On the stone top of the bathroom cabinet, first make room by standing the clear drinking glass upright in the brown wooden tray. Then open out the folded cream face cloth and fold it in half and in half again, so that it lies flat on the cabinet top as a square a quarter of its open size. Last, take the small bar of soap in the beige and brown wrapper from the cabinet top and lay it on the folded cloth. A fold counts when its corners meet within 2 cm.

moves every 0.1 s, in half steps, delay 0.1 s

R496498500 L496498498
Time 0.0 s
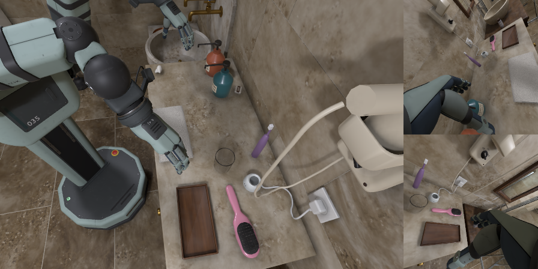C558 R485606307500600499584500446081t513490603i518589604m503590605r489590602e400558303 L482610415500600501416500555080t513510603i518411604m503411605r489410602e428542385

R490504497t500501500i500499500m500499500r500499500 L502504488
R481514490500498500500r500499500 L512512468499500497500e493500487
R469526481501496498500t500502501i500498501m500498500r500498500 L525520445e494504477
R457536475501494498500t500503501i500498501m500499500r500499500 L532526426497500496500e510514460
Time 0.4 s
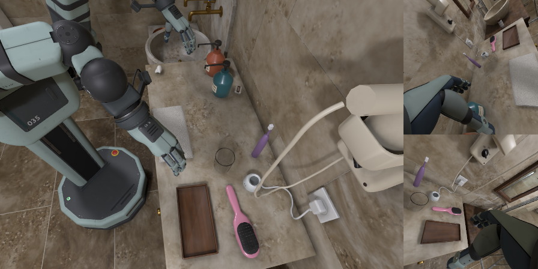C558 R481609305500600499585499447081t513491604i518588605m503589605r489588602e397557297 L485613408501600500416501555080t513510603i518411604m503411605r489410602e427542382

R450542471501494498500i500497501m500497500r500497500 L540530417497500496500
R450544471500494500500t500506501i500496501m500499500r500495500 L540532415497500496500
R449544473498492499500t500516503i500492502m500497501r500496500 L541534418497500496500
R446544474498492499500t500502500i500499500m500497500r500499500 L541534418497500494500e508520459
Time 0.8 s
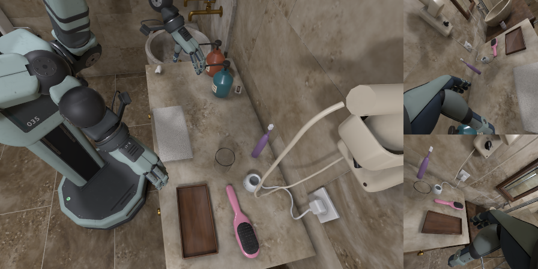C558 R471619299501600499587498452073t513499605i518582606m503586605r490584602e391557282 L495620390503600498416503555080t513510603i518411604m503410605r489410602e431548371

R447546472501492498500t500499499i500498499m500496500r500497500 L540532417497500494500e506522463
R445546471501494498500m500496500 L538532416
R448546470500494500500t500500499i500498499m500495500r500496500 L540532415497500496500e511526463
R450544471500492500500t500507501i500497501m500497500r500496500 L540532415497500494500e507512483
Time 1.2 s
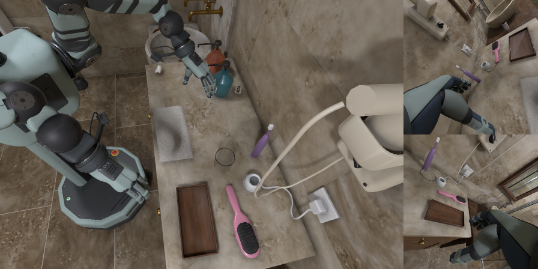C558 R460629293503600499590497456069t513499605i518580605m503581606r490581602e384560270 L504628372505600497416506555080t513510603i518411604m503410605r489410602e433553363

R449544473500492500500t500519500i500491501m500495500 L540532417497500494500e506504497
R446544474500494500500t500501500i500497500m500498500r500498500 L540530417496500495500e512504504
R447544472498494499500t500498499m500496500r500497500 L541530418496500495500e520506509
R448546470499492497500t500497499i500504499m500499499r500496500 L542532416497500494500e528508510
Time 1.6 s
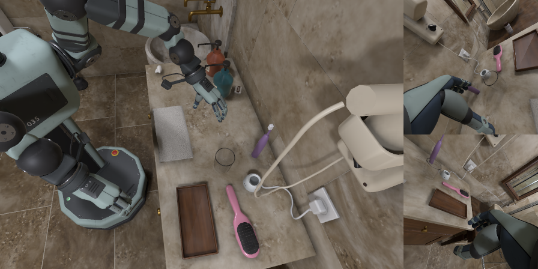C558 R449639286503600498592496461058t513506605i518575606m503577605r490577602e376564260 L514635353508599494417510554080t513510603i518411604m503410605r489410602e435554363

R451544474501492498500t500512499i500496500m500497500r500496500 L542534420e535516503
R449546473500494500500t500501500i500498500r500498500 L539536426498500495500e540526496
R452542475500494500500t500499500i500496500m500496500r500497500 L535542437e541534488
R456538477498494499500i500501500m500499500r500499500 L530546448497498496500
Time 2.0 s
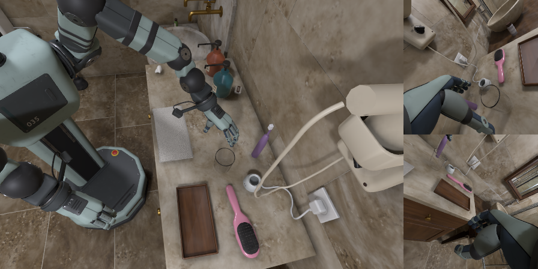C558 R439649280505600499594495466052t513509605i518573606m503574605r490573602e368571251 L523644337511599493417513554080t513510603i518411604m503410605r489410602e443558362

R465530481498496499500t500499500i500498500m500497500r500498500 L522548462
R476518490500496500500t500504500i500499500m500499500 L517542477
R487508495t501511499i500495500m500497500 L510530489
R495502502500500500500t500499500i500499500m500499500 L504512497
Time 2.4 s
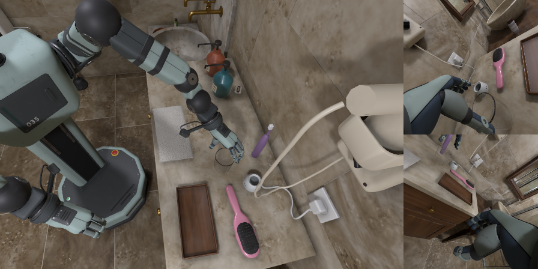C558 R434654277505600499595495469047t513512604i518571606m504571605r490571602e362576246 L527653330512599493417514554080t513510603i518411604m503410605r489410602e448566359

hold
hold
hold
hold
hold
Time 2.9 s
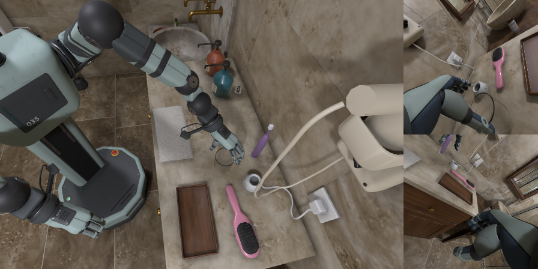C558 R433654277505600498595495469050t512508605i518571606m504571605r490571602e362576247 L527654330512599493417514554080t513510603i518411604m503410605r489410602e449566359

L498498504
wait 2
L498500504
R497498501 L502512505
L505524507499500502500
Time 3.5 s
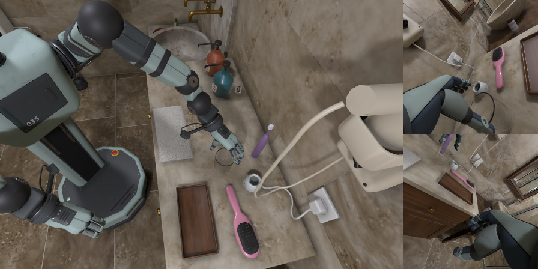C558 R433654277505600498595495469050t512508605i518571606m504571605r490571602e362576247 L527654330512599493417514554080t513510603i518411604m503410605r489410602e449566359

R499498502 L505532507
L502538505
L499536502
L497528501
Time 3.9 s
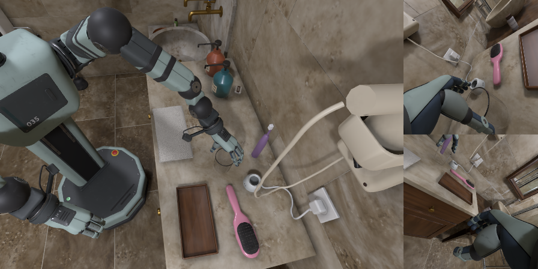C558 R433654277505600498595495469050t512508605i518571606m504571605r490571602e362576247 L528662331511599492417513554080t513510603i518411604m503410605r489410602e453571358

L497514501
L497504501
hold
Lt500499501i500502501m500502500r500502500
Lt500495501i500505501m500505500r500505500
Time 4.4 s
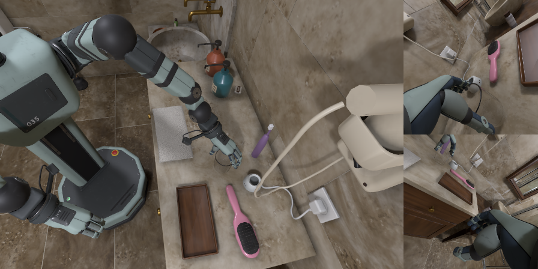C558 R433654277505600498595495469050t512508605i518571606m504571605r490571602e362576247 L528664331511599492417514554080t513510603i518411604m503411605r489410602e454572358

Lt500492501i500508501m500508500r500508500
Lt500492501i500509500m500510500r500510500
Lt500494500i500504500m500506500r500505500
Lt500495500i500499500m500505500r500505500
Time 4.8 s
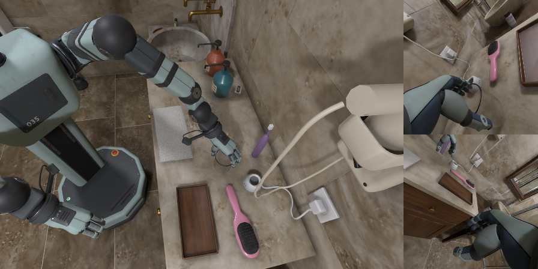C558 R433654277505600498595495469050t512508605i518571606m504571605r490571602e362576247 L528664331511599492417514554066t513499605i518420605m503421605r490421602e454572358

Lt500496500i500497500m500504500r500504500
Li500504500m500501500r500505500
Lt500490501i500509501m500503500
Lt500484500i500511501m500505500r500502500
L499496502t500483500m500506500
L499476502t500483499i499509500m500507499r500503500
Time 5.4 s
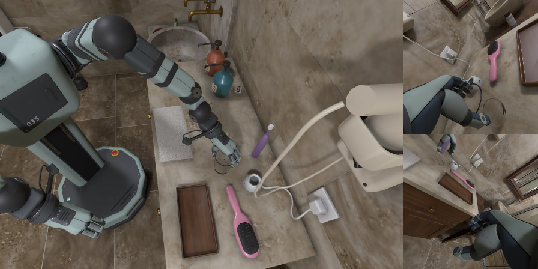C558 R433654277505600498595495469050t512508605i518571606m504571605r490571602e362576247 L528664331511599492417513554062t513497605i518423606m503422605r490425602e454572358

L499454502
L497444501t501482499
L497446501m500505500r500503500
L499466502
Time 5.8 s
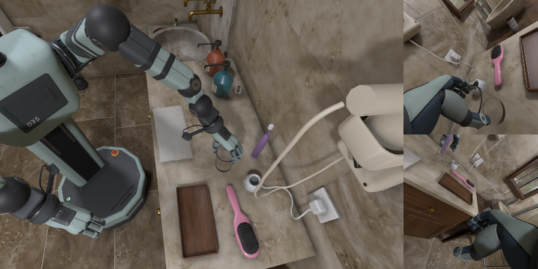C558 R433654277505600498595495469050t512508605i518571606m504571605r490571602e362575247 L528655331511599492417514554060t514497605i517425605m503423605r489426602e450566360

hold
Lt498483500m501507500
hold
L496494500
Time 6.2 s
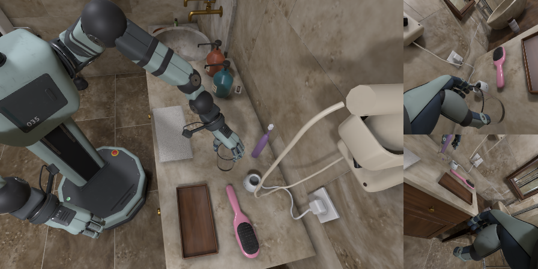C558 R434654277505600499595495469050t512508605i518571606m504571605r490571602e362576247 L528654331511599492417514554060t514497605i518425605m503423605r489425602e450566360

L484486483
L473478461500502500500
L460482438500506500500e480488496
L452488425501508498500e489486508
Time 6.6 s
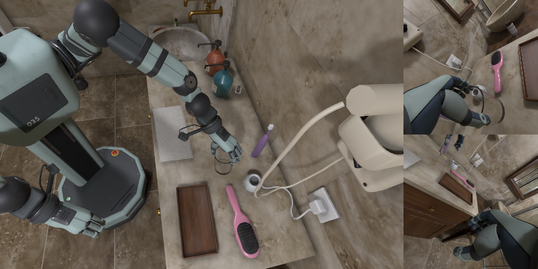C558 R433654277505600498595495469050t512508605i518571606m504571605r490571602e362576247 L523651323511599492418513555060t513497605i518425606m503423605r489425602e446564358

L447494420501508498500e490492502
L447498420500508500500e494500494
L446500417498510499500e499504493
L448500418498510499500e503510490
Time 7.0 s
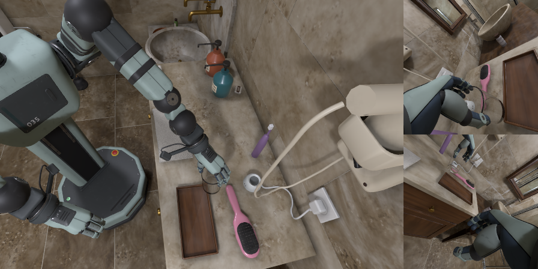C558 R433653277505600498595495469050t512508605i518571606m504571605r490571602e362576247 L512651305511599492422514561060t513497605i518425606m503423605r489425602e444562358

L450504424500510500500e502516483
L456510434500508500500e504522480
L470526455t498483499i500505500r502504500e514528482
L484538478e518532483
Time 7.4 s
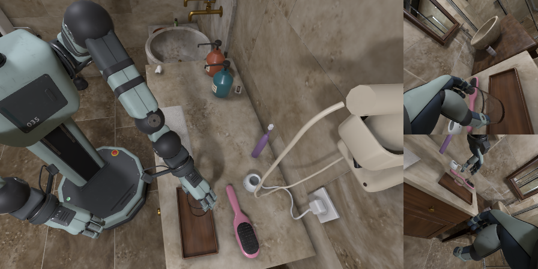C558 R433654277505600499595495469050t512508605i518571606m504571605r490571602e362576247 L503655290510599491425514565060t513497605i518425606m503423605r489425602e445566355

L494538494
L497528501
L498522504
L498516504t499487500i499504500m500505500r501503500e516516499
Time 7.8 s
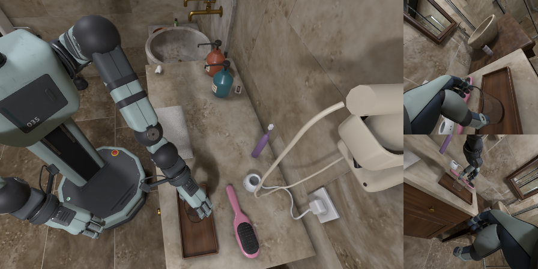C558 R433654277505600499595495469050t512508605i518571606m504571605r490571602e362576247 L502662289511599491425514565060t513497605i518425605m504422605r489425602e447570353

L497514505t500496500i500501500m500502500r500501500e517514502
L499514506t500501500i500501500m500501500r500500501
Li500500501m500500501r500500501
Lt500501500i500500501m500499500r500499500
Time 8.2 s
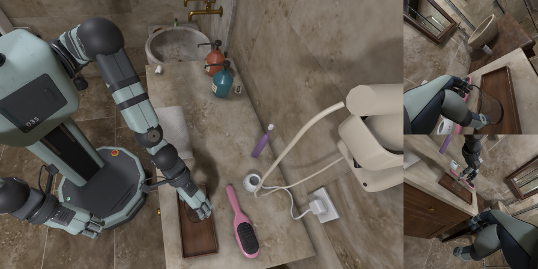C558 R433654277505600499595495469050t512508605i518571606m504571605r490571602e362576247 L502663289511599491425514565063t513498605i518423605m504421606r489424603e448571353

Lt500501500i500499500
Lt500503500i500498499m500497499r500497499
Lt500507500i499492500m500493500r500492500
Lt500509499i499492500m500492500r500490500
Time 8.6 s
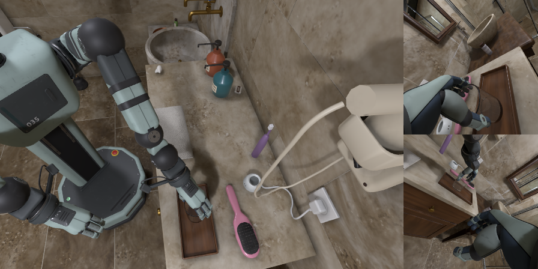C558 R433654277505600499595495469050t512508605i518571606m504571605r490571602e362576247 L502664289510599491425514565071t513502605i518418606m504417605r489419602e448571353

Li499493499m500495500
Li499496498
hold
hold
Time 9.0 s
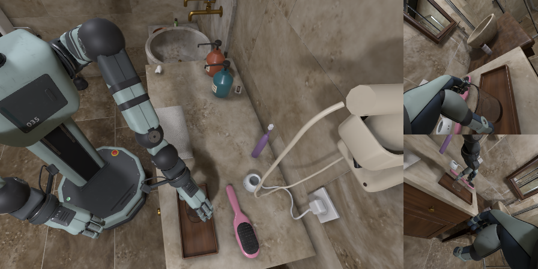C558 R433654277505600499595495469050t512508605i518571606m504571605r490571602e362576247 L502664289510599491425514565080t513508604i517411604m504412605r489412602e448571353

hold
R498496504 L499496502i500498499
R498486504e502492496 L499486502i500499499e501490498
R501470503e502478496 L498470504e502476496
R501458503e501464498 L500456504e503464499
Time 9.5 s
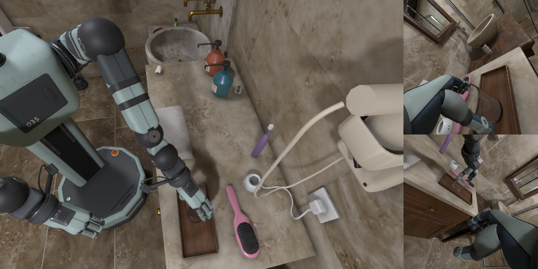C558 R433651277505600499595495469050t512508605i518571606m504571605r490571602e362573246 L502662289510599491425514565080t513508604i517413605m504412605r489412602e448568353

R498448504e497456501 L498448504i500498499e501458503
R498448504e497456501 L499450502i501499500e502458501
R498454504e501460498 L499456502e501462498
R499458502e503460499 L499456502e501462498
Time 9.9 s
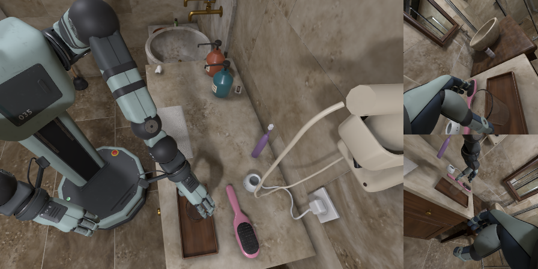C558 R433641277505600498595495469050t512508605i518571606m504571605r490571602e361563247 L502651289511599491425514565080t513508604i518414605m504412605r489412602e448558354

R501458503e503460499 L499458502e503462499
R501458503e503460499 L500460504e503464499
R498458504e503462499 L500458504e503464499
R498458504e501462498 L498458504e503464499
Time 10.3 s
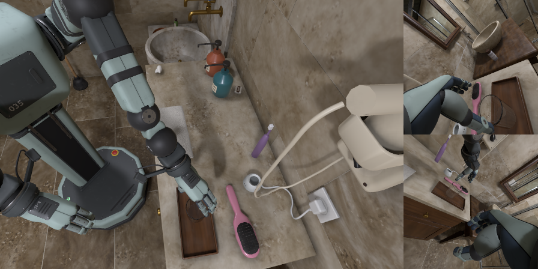C558 R433632277505600499595495469050t512508605i518571606m504571605r490571602e361554247 L502642289510599491425514565080t513508604i518413605m504412605r489412602e448549354

R498460504e503462499 L499458502e503464499
R499460502e503462499 L499460502e504466497
R499466502e505464498 L499466502e505468496
R500478504e508476498 L498480504e506478494
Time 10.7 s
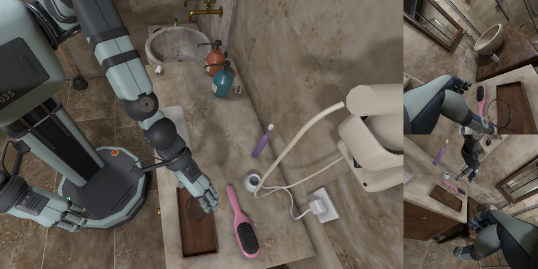C558 R433623277505600498595495469050t512508605i518571606m504571605r490571602e361546246 L502634289510599491425514565080t513508604i518413605m504412605r489412602e448541353

R500492504e506492497
Re501502498
R499498502
hold
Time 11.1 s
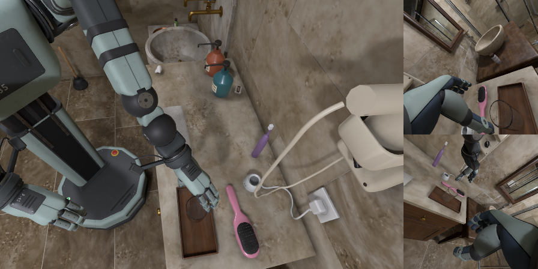C558 R433622277505600499595495469050t512508605i518571606m504571605r490571602e362545246 L502632289510599491425514565080t513508604i518413605m504412605r489412602e448540353

hold
R505506516500496500500 L491504525t500499500i500501500m500502500r500501500
R515516531500492500500 L484514548502498501500t500498501
R527528548500488500500 L477522569t500496501m500501500r500503500
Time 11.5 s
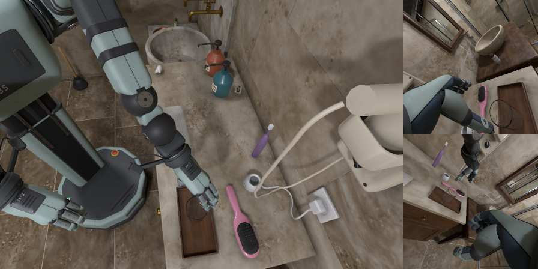C558 R434623278505600499596495471050t512508605i518571606m504571605r490571602e365545247 L501633292510599491425514565080t513508604i518414605m504413605r489413602e448538355

R532536560500486500500 L471528584501498503500i500502500m500502500r500501500
R533540565500486500500 L467530591501496503500t500498500m500501500r500503500
R533540565500484500500 L467530591503496504500t500495501i500504501m500502500r500504500
R534540563500484500500 L467530591504496502500t500499500i500502500r500501500
